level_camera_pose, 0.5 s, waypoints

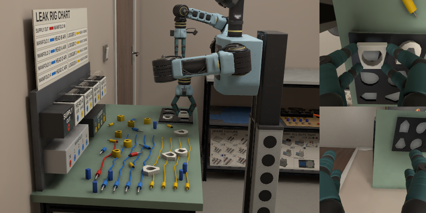R 110 256 2085, 0 100 0, -3 0 -100, 112, tips 19 -66 131, 19 66 131, -19 66 131, -19 -66 131. L 119 489 1769, 0 100 -1, -100 0 6, 42, tips 19 28 131, 19 -31 131, -19 -24 130, -19 23 130. Base. Camera 542, 0 25 97, 100 -2 0
R527564771500600500497500400112t500500500i500500500m500500500r500500500 L530622692500600499400500506042t500500500i500500500m500500500r500500500 B500500500

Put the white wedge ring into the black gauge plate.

L531625694500600500400500507028t500486496i500523493m500515496r500485495
